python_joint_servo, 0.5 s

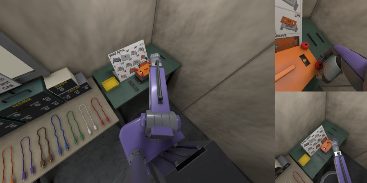R joints 31 86 30 -21 -54 36, 556 -353 127, 1 0 -100, 50 -86 1, 35, tips 10 24 121, 25 73 123, 6 74 122, -8 28 67, -17 31 58. Torso joints 713. Base. Camera 15 139 827, 45 -23 -86, -46 -89 0
arm.servo_j([0.546, 1.501, 0.030, -0.360, -0.940, 0.628])
arm.gripper.move(0.035)
arm.move_thumb(0.010, 0.024, 0.121)
arm.move_index(0.025, 0.073, 0.123)
arm.move_middle(0.006, 0.074, 0.122)
arm.move_ring(-0.008, 0.028, 0.067)
arm.move_little(-0.017, 0.031, 0.058)
torso.move(0.713)
base.move(0.000, 0.000, 0.000)

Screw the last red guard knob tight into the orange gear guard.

arm.servo_j([0.545, 1.608, 0.022, -0.336, -1.050, 0.582])
arm.gripper.move(0.037)
arm.move_thumb(0.014, 0.022, 0.122)
arm.move_index(0.024, 0.074, 0.123)
arm.move_ring(-0.008, 0.031, 0.077)
arm.move_little(-0.018, 0.032, 0.070)
